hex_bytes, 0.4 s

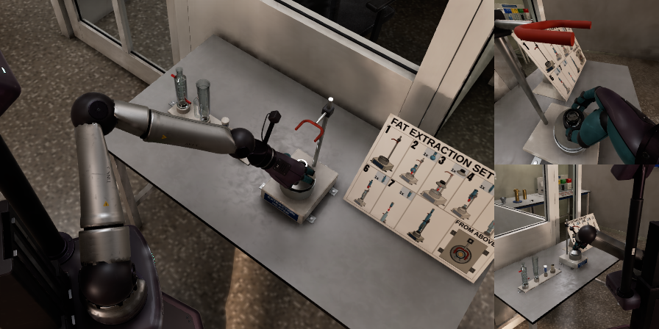R 186 1171 780, 35 82 45, 79 0 -62, 38, tips 15 20 124, 24 73 125, 6 73 125, -10 42 56, -22 41 51. Camera 1313, 3 83 56, 100 -3 0

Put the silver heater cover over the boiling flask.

7EA803821800800800C0A800800800800800800800800800800800800800800800
